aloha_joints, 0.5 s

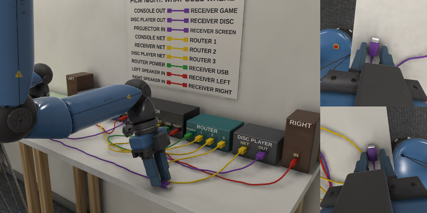R joints 2 -14 106 -20 -91 88, 347 -301 20, 0 -34 -94, -100 2 -1, 28. L joints -3 -13 104 -20 -92 93, 355 277 16, 0 34 -94, 100 1 0, 32. Torso joints 682. Base. Camera -218 -733 426, 76 58 -29, 61 -79 0
[-0.053, -0.219, 1.812, -0.346, -1.610, 1.623, 0.34, 0.035, -0.244, 1.846, -0.347, -1.586, 1.544, 0.30, 0.682, 0.000, 0.000, 0.000]

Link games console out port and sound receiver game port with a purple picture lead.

[-0.053, -0.219, 1.812, -0.346, -1.610, 1.622, 0.00, 0.032, -0.245, 1.834, -0.347, -1.575, 1.550, 0.00, 0.682, 0.000, 0.000, 0.000]
